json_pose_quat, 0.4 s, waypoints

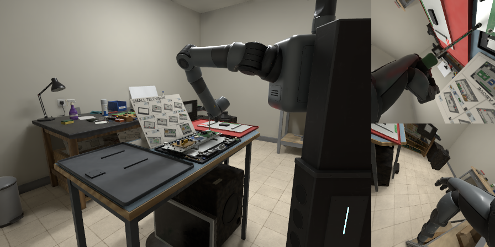R 469 -514 183, 0 0 -100, 98 21 0, 96, tips 17 -26 116, 31 121 114, 6 122 115, -20 122 111. L 625 374 178, 52 85 -12, -84 53 9, 0, tips 23 -35 94, 25 -43 67, 6 -38 67, -13 -34 58. Base. Camera -684 453 370, 98 2 -22, 1 -100 -1
{"right": {"position": [0.469, -0.514, 0.183], "rotation": [0.000, -0.628, -0.778, -0.001], "gripper": 0.096, "thumb": [0.017, -0.026, 0.116], "index": [0.031, 0.121, 0.114], "middle": [0.006, 0.122, 0.115], "ring": [-0.020, 0.122, 0.111]}, "left": {"position": [0.625, 0.374, 0.178], "rotation": [0.564, -0.335, 0.669, 0.350], "gripper": 0.000, "thumb": [0.023, -0.035, 0.094], "index": [0.025, -0.043, 0.067], "middle": [0.006, -0.038, 0.067], "ring": [-0.013, -0.034, 0.058]}, "base": [0.000, 0.000, 0.000]}

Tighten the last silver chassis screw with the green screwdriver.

{"right": {"thumb": [0.016, -0.030, 0.114], "index": [0.030, 0.121, 0.114]}, "left": {"position": [0.648, 0.354, 0.176], "rotation": [0.631, -0.177, 0.724, 0.214], "thumb": [0.023, -0.036, 0.094], "index": [0.025, -0.045, 0.064], "middle": [0.006, -0.040, 0.062], "ring": [-0.013, -0.034, 0.055]}}
